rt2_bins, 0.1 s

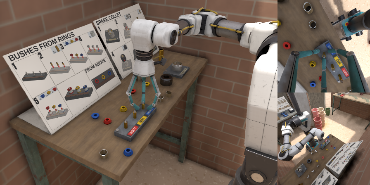R 445 1 35, 0 0 -100, -57 82 0, 36, tips 0 -24 199, 21 13 200, -21 12 199. Base. Camera 15 610 573, 50 -68 -54, -80 -60 0

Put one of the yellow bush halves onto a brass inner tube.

0 128 128 130 128 128 128 202 128 128 128 128 128 128 128 128 128 128 128 128
